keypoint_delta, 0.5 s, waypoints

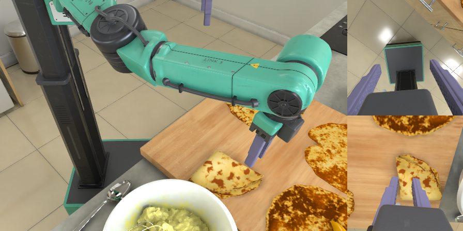R 153 475 360, -9 99 7, -72 -2 -70, 22. L 88 414 834, 0 100 0, 1 0 -100, 80. Camera 583, -1 71 71, 100 1 0

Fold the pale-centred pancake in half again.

R499489500508501494508501494 L499500500501499500501500500
